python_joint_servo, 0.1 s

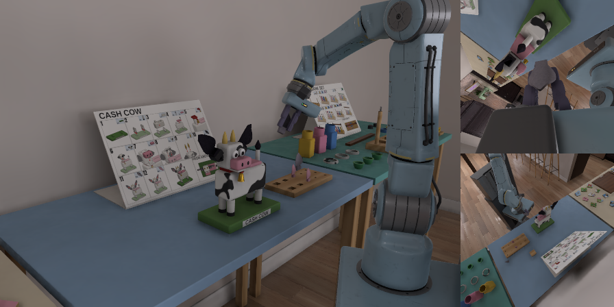R joints 90 -3 45 117 10 81 -20, 372 -163 254, 34 32 -88, -79 -41 -45, 18. Torso joints 405. Base. Camera 191 893 461, 29 -92 -27, -95 -31 2
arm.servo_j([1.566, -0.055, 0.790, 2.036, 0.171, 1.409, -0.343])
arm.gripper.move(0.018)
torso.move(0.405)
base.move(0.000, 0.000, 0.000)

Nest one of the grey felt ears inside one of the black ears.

arm.servo_j([1.499, -0.062, 0.784, 2.106, 0.379, 1.361, -0.649])
arm.gripper.move(0.011)
